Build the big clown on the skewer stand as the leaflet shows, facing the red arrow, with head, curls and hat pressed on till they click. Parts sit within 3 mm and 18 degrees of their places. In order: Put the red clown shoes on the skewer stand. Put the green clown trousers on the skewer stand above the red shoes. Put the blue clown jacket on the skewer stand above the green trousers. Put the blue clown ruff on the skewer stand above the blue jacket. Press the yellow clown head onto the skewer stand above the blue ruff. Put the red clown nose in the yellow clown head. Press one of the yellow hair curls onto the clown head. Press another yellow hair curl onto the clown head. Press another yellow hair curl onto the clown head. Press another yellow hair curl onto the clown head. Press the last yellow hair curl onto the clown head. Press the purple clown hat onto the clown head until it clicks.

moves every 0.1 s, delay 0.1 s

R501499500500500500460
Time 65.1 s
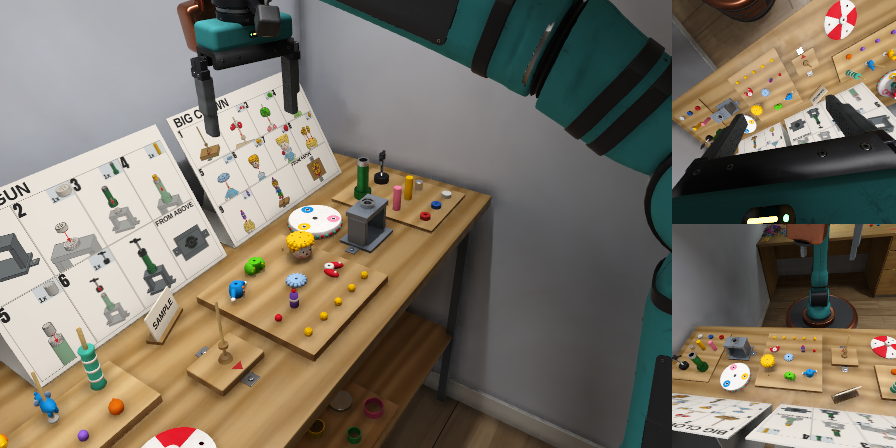C533 R476569412500600500424500435110

R504501502500500500460
R507503507500500500460
R514509516500499501471
R522517526501497502500
R530527535502494503500
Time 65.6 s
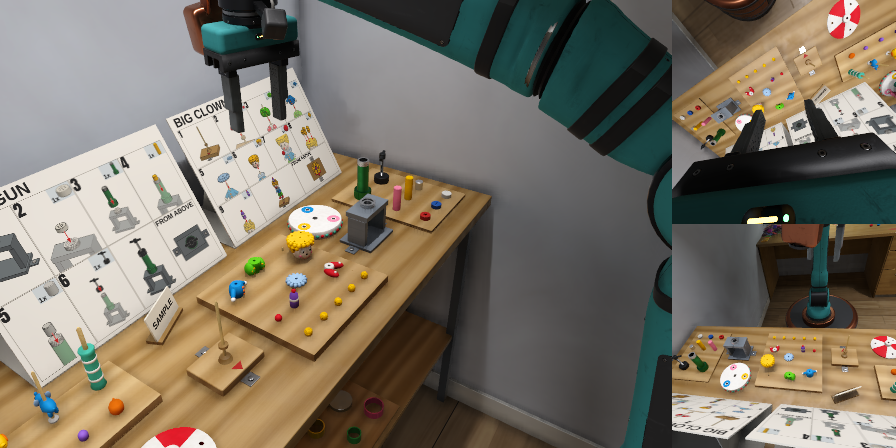C533 R479571414500600500424500435056

R534535540503491504500
R536541540504489505500
R536545539504487506500
R534549537505486506500
R533551535505486507500
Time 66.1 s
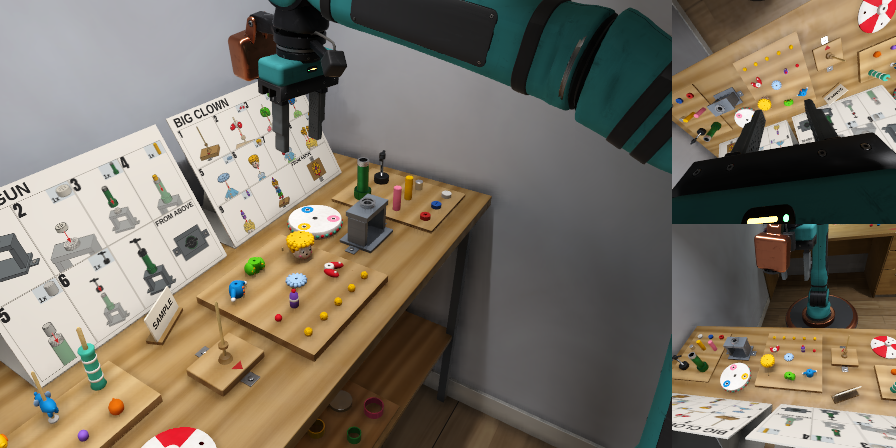C533 R491586429494600503433498426056

R530554533505486507500
R529556530505486507500
R526558528505485507500
R523561526505485507500
R520562524505486506500
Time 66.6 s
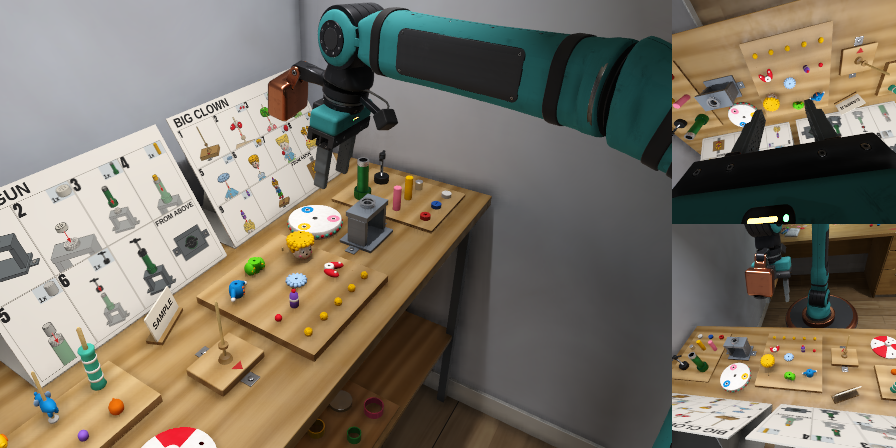C533 R502608442483598506449497414056

R517564522505486506500
R513565520505486506500
R508566518505486507500
R503565515504488506500
R498563512503491505500
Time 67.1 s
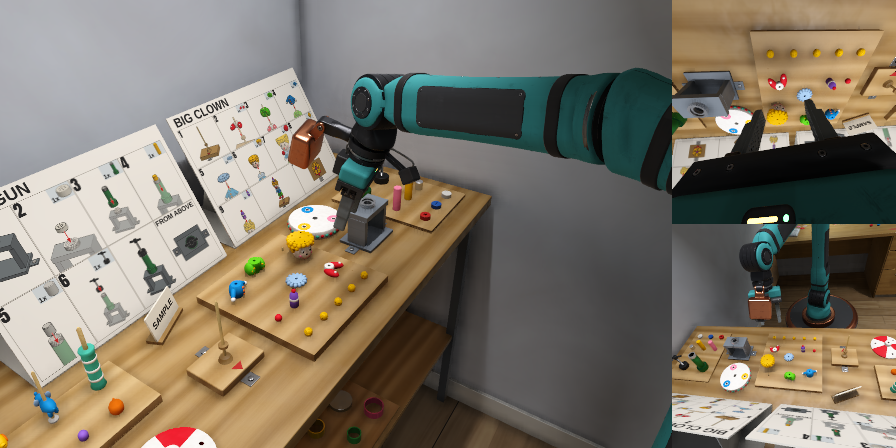C533 R507634451473596508467499405056

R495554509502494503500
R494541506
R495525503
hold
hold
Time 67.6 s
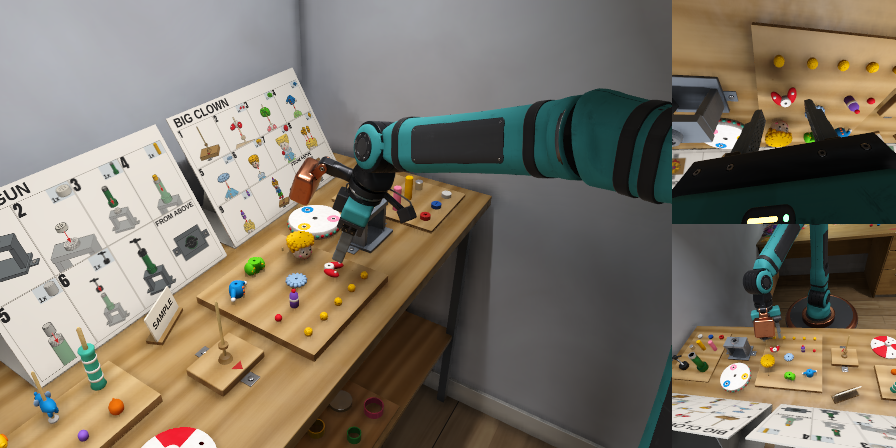C533 R505652454470595508474500403056

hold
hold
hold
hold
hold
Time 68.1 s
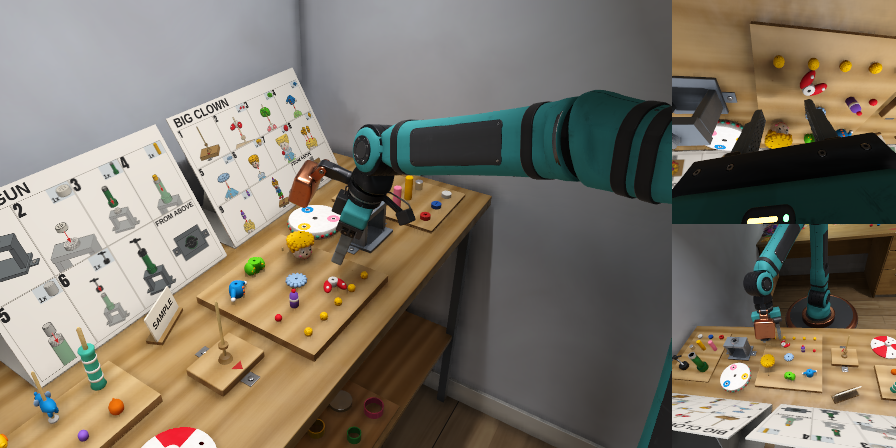C533 R505652454470595508474500403056

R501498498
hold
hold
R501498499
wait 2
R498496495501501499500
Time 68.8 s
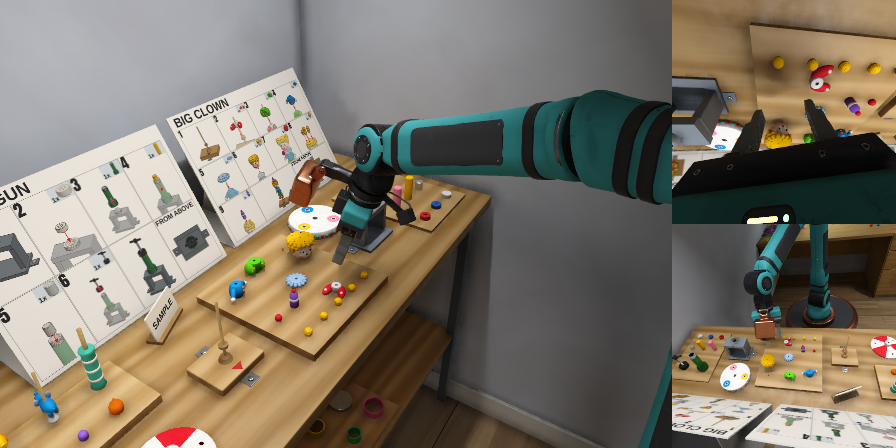C533 R505652454470595508474500403056

R496494491501502498500
R495491486502506495500
R495489483503510492500
R494489481504513489500
R493489479505516487500
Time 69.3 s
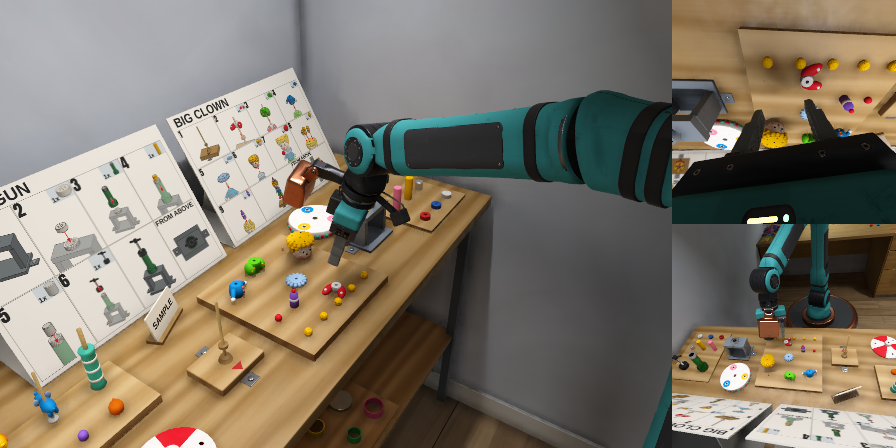C533 R504650450476596512468503405056

R493489478505517486500
R493490478505517485500
R494491477505517485500
R493493477506517485500
R494498478506517486500
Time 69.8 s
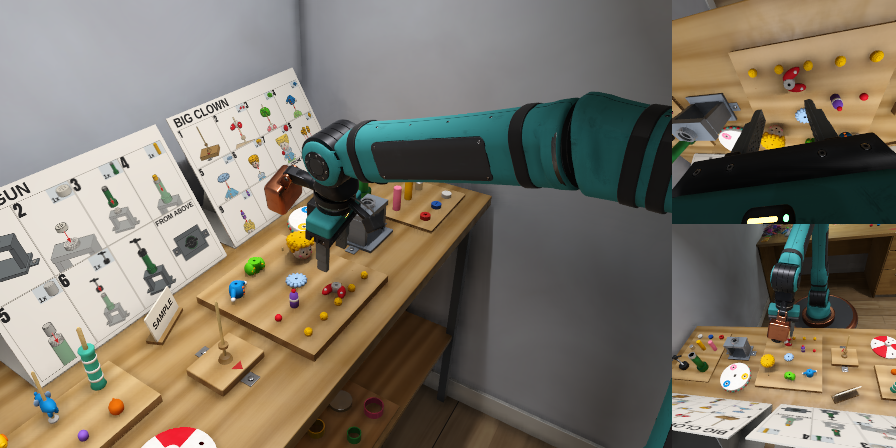C533 R501647441498598521449517416056

R495503480505515488500
R498509486504512491500
R500512492503511494500
R501510497504521501500
R501506499506536507500
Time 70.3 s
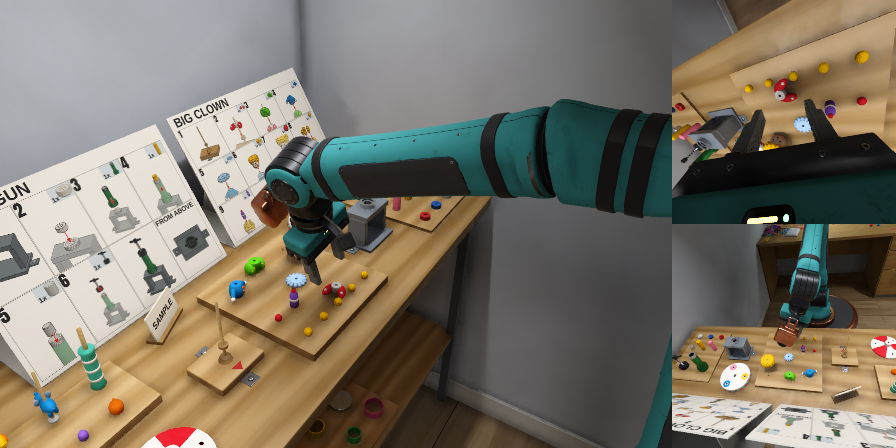C533 R499649436517595526435530430056

R501501499508548512500
R501500499510554514500
R501499499510556515500
R501499500510557515500
R501499500510557515500
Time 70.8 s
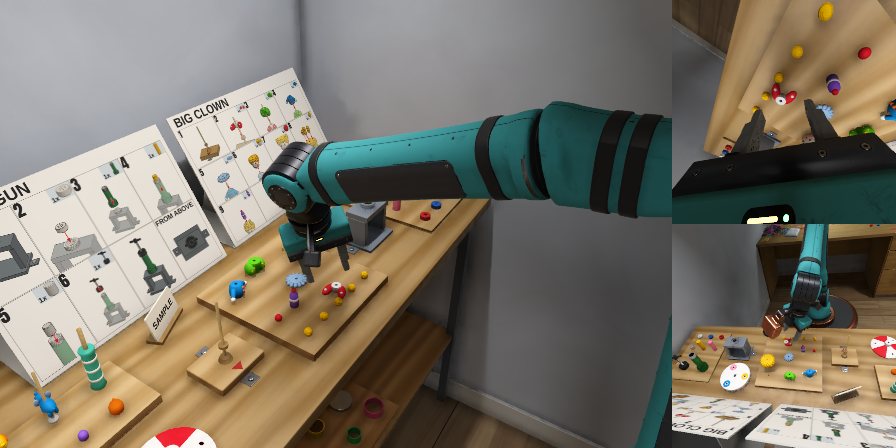C533 R499650435517595525404522485056

R501499500510555515500
R501499500509548513500
R501498499507539510500
R501498499505525506500
hold
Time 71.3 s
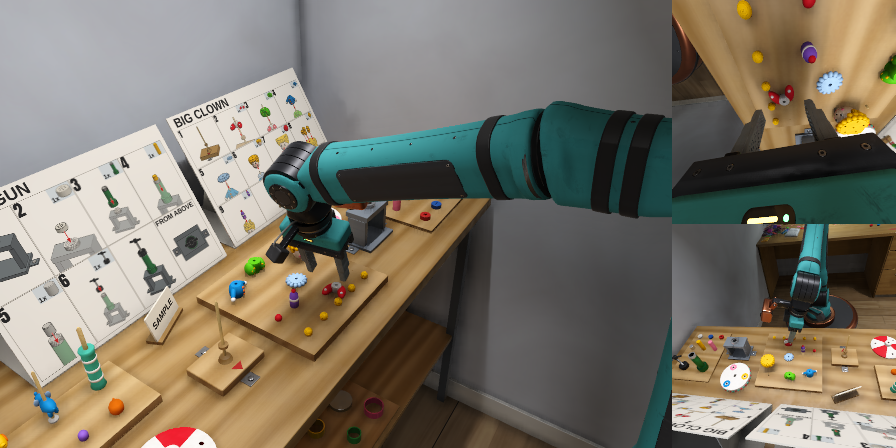C533 R499650435517595525415501552056

R500499500501505501500
hold
hold
hold
R502504500
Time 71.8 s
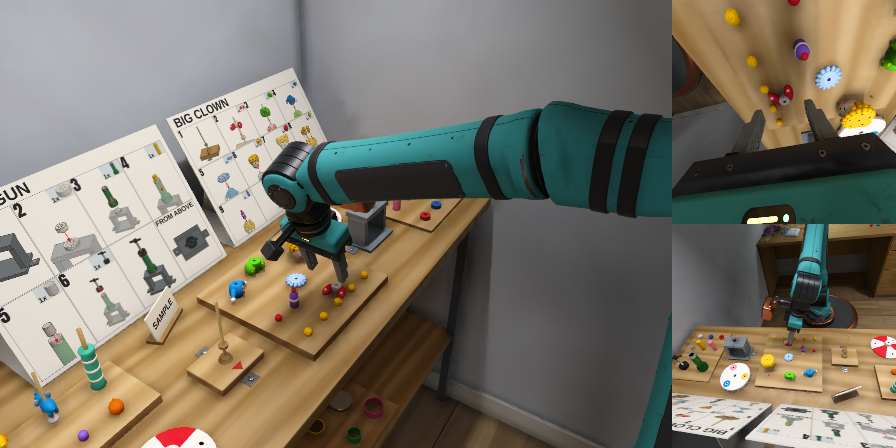C533 R499650436517595525417500556056

R503510502
R504517504
R505522505
R506525506
R506525506
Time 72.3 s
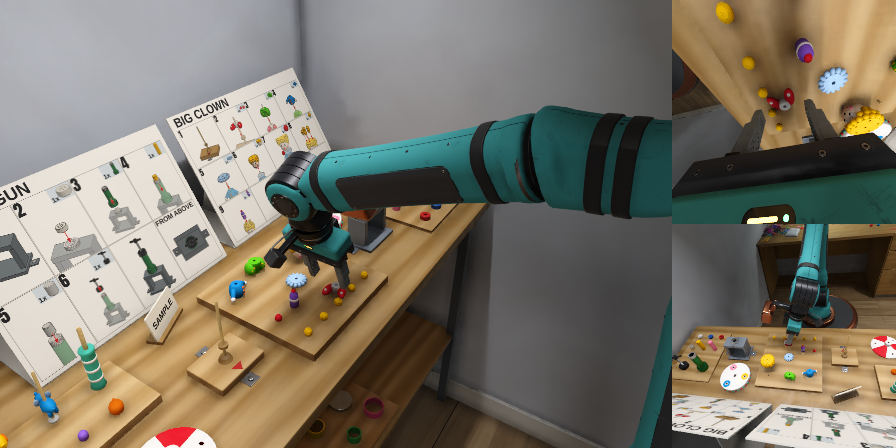C533 R500657437517595525417500556056

R505520505
R504515504500500501500
R503509502
hold
hold
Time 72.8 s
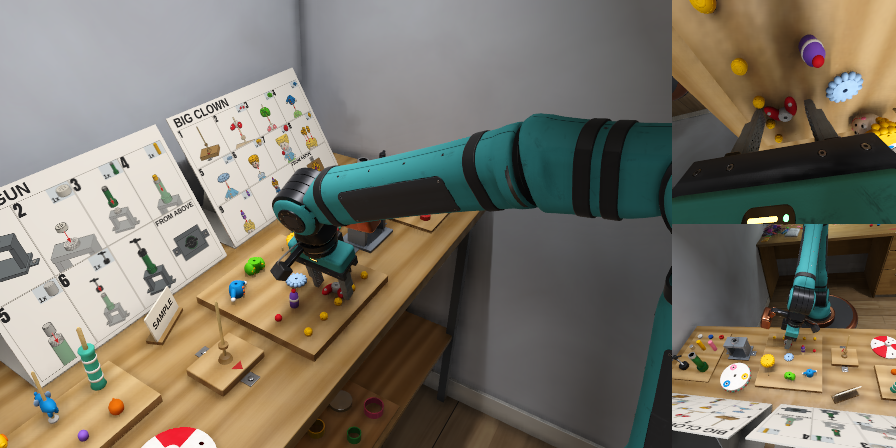C533 R502663439517595525417500556056

hold
hold
R500499499500500500480
hold
hold
hold
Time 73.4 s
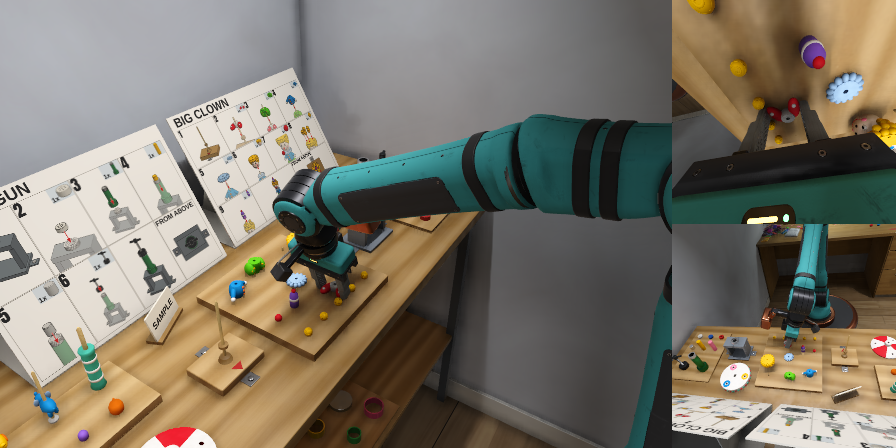C533 R502663439517595525417500556043

R501495500
R501489500
R497478496500497500504
R490467489500493500500
R484462482500487500500
R480465478500481500500
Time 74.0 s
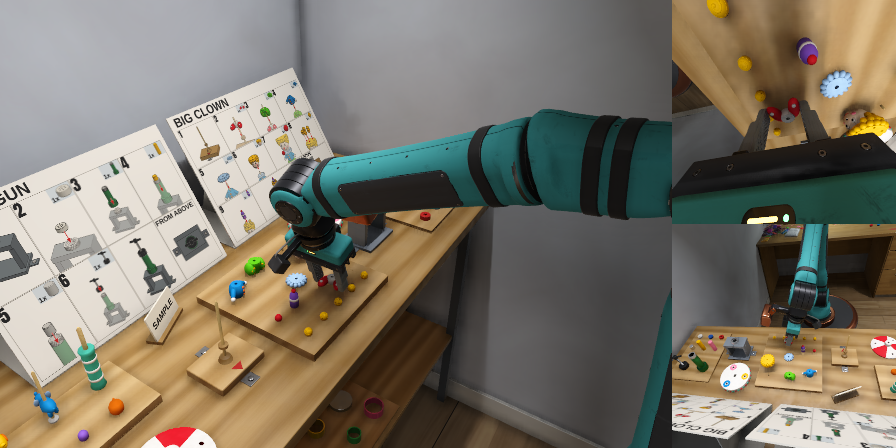C533 R500656437516595526415500552043

R478469478500478500500
R478473477500476500500
R478476477500475500500
R478477477500475501500
R477478476500475501500
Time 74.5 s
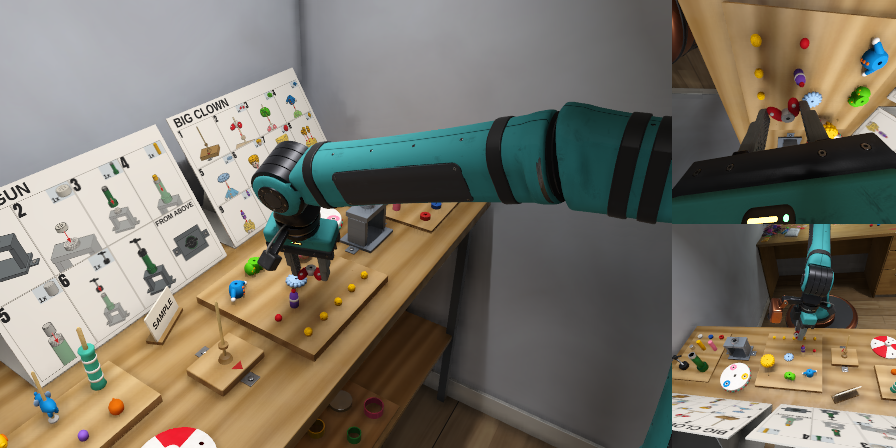C533 R491645428508595530403501525043

R477478476500475501500
R476479475500475500500
R476481475500475500500
R476481474500475500500
R476482474499475501500
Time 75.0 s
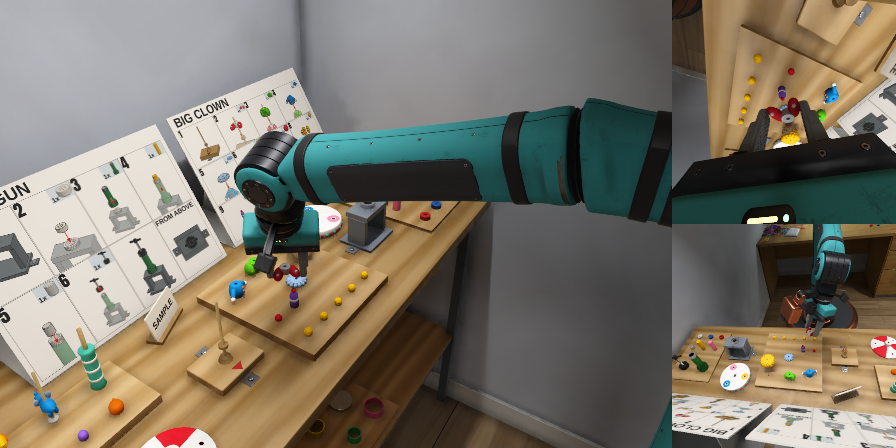C533 R482638419498595531400501491043

R475482473499475501500
R475483473499475501500
R475484473500475501500
R475485472500474501500
R473486470500475500500
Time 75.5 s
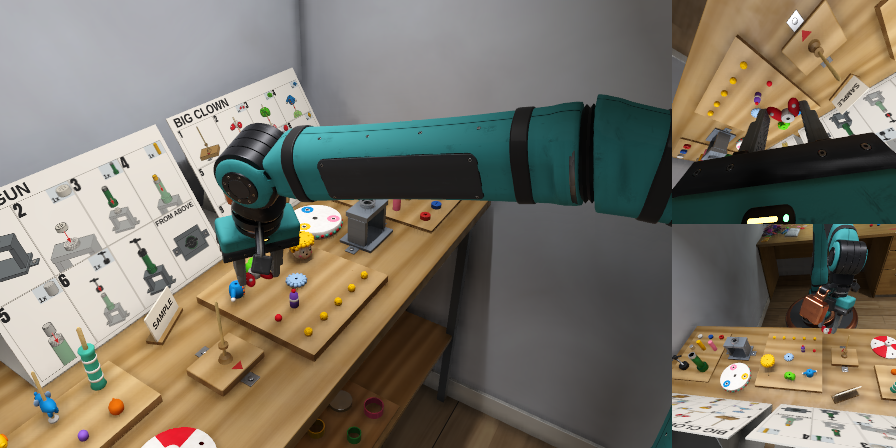C533 R472631409488595528409501458043

R471488467500477500500
R472493469500482500500
R478500475499488501500
R487504484
R494504492
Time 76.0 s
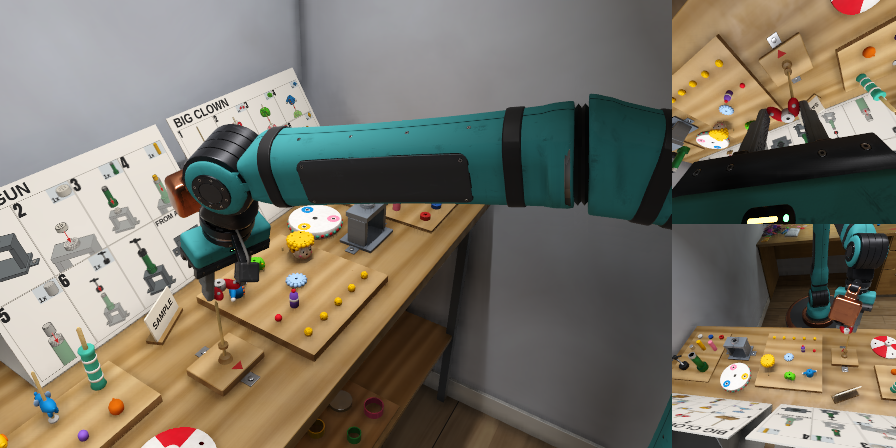C533 R461629398481595524423501436043

hold
R500500499
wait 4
R502498500
hold
hold
R502501500500497500500
R502504500501495500500
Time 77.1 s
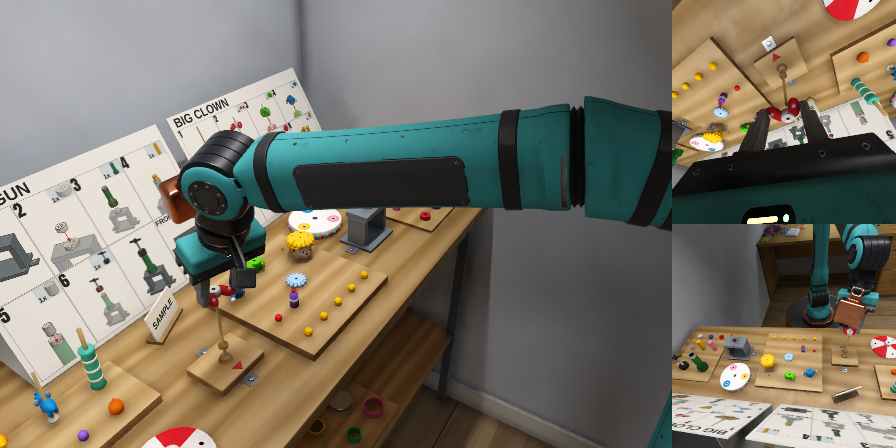C533 R460630396480595523424500435043

R502507500501495500500
R502510500
R501512499500498500500
R501515499
R501521500
